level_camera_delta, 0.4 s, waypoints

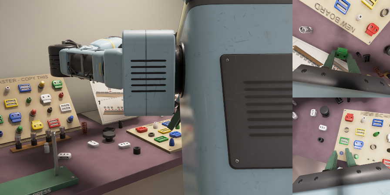R 85 318 931, -44 87 24, 47 0 88, 26. L -45 324 1178, 0 100 0, -58 0 -82, 37. Base. Camera 397, 0 24 97, 100 0 0

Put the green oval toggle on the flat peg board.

R511492509499501500500 L515489502500501500491 B500500500
